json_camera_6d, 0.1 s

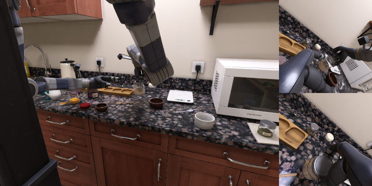R 2 -73 972, 2 93 36, 33 -35 88, 51, tips 14 10 124, 23 78 125, 6 76 124, -10 43 56, -22 42 51. L -160 -66 892, 97 17 -20, -25 34 -91, 96, tips 15 9 124, 24 -102 126, 6 -103 125, -10 -40 66, -21 -39 60. Base. Camera 409, -1 -94 -35
{"right": {"position": [0.002, -0.073, 0.972], "rotation": [-0.943, -0.099, 0.318, 0.332, -0.350, 0.876], "gripper": 0.051, "thumb": [0.014, 0.010, 0.124], "index": [0.023, 0.078, 0.125], "middle": [0.006, 0.076, 0.124], "ring": [-0.010, 0.043, 0.056], "little": [-0.022, 0.042, 0.051]}, "left": {"position": [-0.160, -0.066, 0.892], "rotation": [0.085, -0.926, -0.368, -0.247, 0.338, -0.908], "gripper": 0.096, "thumb": [0.015, 0.009, 0.124], "index": [0.024, -0.102, 0.126], "middle": [0.006, -0.103, 0.125], "ring": [-0.010, -0.040, 0.066], "little": [-0.021, -0.039, 0.060]}, "base": [0.000, 0.000, 0.000]}

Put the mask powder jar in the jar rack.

{"right": {"position": [-0.003, -0.074, 0.974], "rotation": [-0.943, -0.095, 0.318, 0.331, -0.350, 0.876], "gripper": 0.036, "thumb": [0.016, 0.049, 0.116], "index": [0.021, 0.057, 0.120], "middle": [0.006, 0.058, 0.118], "ring": [-0.010, 0.044, 0.055], "little": [-0.021, 0.041, 0.052]}, "left": {"position": [-0.165, -0.067, 0.895], "rotation": [0.080, -0.927, -0.366, -0.247, 0.337, -0.909], "gripper": 0.096, "thumb": [0.015, 0.009, 0.124], "index": [0.024, -0.102, 0.126], "middle": [0.006, -0.103, 0.125], "ring": [-0.010, -0.040, 0.066], "little": [-0.021, -0.039, 0.060]}, "base": [0.009, 0.036, -0.001]}
